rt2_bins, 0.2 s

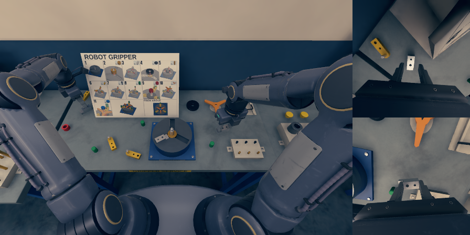R 409 -215 63, 0 0 -100, 29 -96 0, 40. L 553 463 61, 0 0 -100, -75 -66 0, 38. Base. Head 0 54. Camera 46 0 646, 58 0 -81, 0 -100 0

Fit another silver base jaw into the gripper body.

0 119 156 145 128 128 96 184 128 128 128 128 128 128 166 128 128 128 128 128
